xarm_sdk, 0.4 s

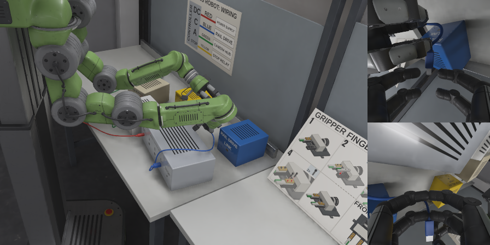R 562 -14 943, -5 73 -68, -61 52 60, 0, tips 18 -5 131, 18 5 132, -18 8 131, -18 -8 131. L 622 10 990, 66 -58 -48, 19 74 -64, 25, tips 18 20 131, 18 -20 131, -18 -20 130, -18 20 131. Base. Camera 301 -1134 1726, 13 81 -57, 99 -11 7
right.set_servo_cartesian([561.8, -13.7, 942.6, 138.6, 25.1, -150.6])
right.set_gripper_position(0)
right.move_thumb(18.4, -5.1, 131.4)
right.move_index(18.4, 5.4, 131.5)
right.move_middle(-18.4, 8.1, 130.7)
right.move_ring(-18.4, -8.0, 130.8)
left.set_servo_cartesian([621.7, 10.3, 990.2, -126.7, 36.9, -155.5])
left.set_gripper_position(168)
left.move_thumb(18.1, 20.4, 131.1)
left.move_index(18.4, -20.5, 130.8)
left.move_middle(-18.4, -19.6, 130.5)
left.move_ring(-18.4, 19.8, 130.5)
base.move(0.0, 0.0, 0.0)

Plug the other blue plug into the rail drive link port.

right.set_servo_cartesian([561.5, -13.6, 942.8, 138.7, 25.1, -150.6])
right.move_thumb(18.4, 8.0, 121.4)
right.move_index(18.4, -14.5, 116.5)
right.move_middle(-18.4, -9.9, 117.7)
right.move_ring(-18.4, 11.0, 117.8)
left.set_servo_cartesian([600.3, 29.6, 1006.1, -126.8, 36.9, -155.6])
left.set_gripper_position(170)
left.move_thumb(18.1, 20.8, 130.3)
left.move_index(18.4, -21.0, 130.5)
left.move_middle(-18.4, -19.5, 130.6)
left.move_ring(-18.4, 19.3, 130.3)
base.move(0.0, -0.1, 0.0)
